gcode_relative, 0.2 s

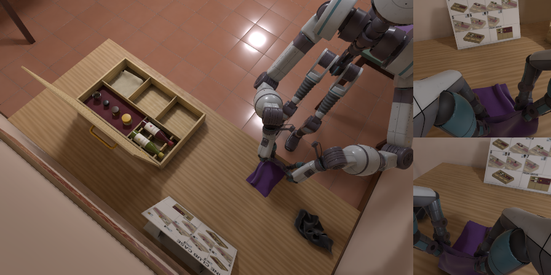R 719 -50 929, -18 43 -88, 98 -3 -21, 0, tips 21 47 155, 30 63 155, 5 60 154. L 723 48 930, -20 -42 -89, -98 3 20, 0, tips 21 -46 154, 29 -64 155, 5 -61 154. Base. Camera 1336 -141 2197, -37 -17 -91, -58 81 8

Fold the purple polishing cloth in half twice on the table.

T1 G91 G1 X15.6 Y-2.6 Z1.0 A-0.1 B5.0 C0.1 S0.0
T2 G91 G1 X16.5 Y-2.1 Z-1.0 A-0.3 B5.1 C0.0 S0.0
